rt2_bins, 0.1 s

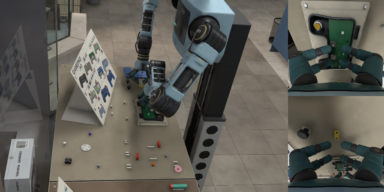R 209 -195 26, 3 34 -94, -100 9 0, 18, tips 19 -17 109, 19 17 109, -19 17 109, -19 -17 109. L 186 5 37, 0 -1 -100, 100 1 0, 18, tips 19 18 110, 19 -17 109, -19 -17 109, -19 18 109. Base. Camera 520 1326 1069, -18 -79 -58, -98 13 12

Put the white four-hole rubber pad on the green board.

0 128 128 128 128 128 128 214 128 128 128 128 128 128 128 128 128 128 128 128 141 137 128 124 127 139 208 128 130 128 128 126 128 128 126 128 128 130 128 128 128 128
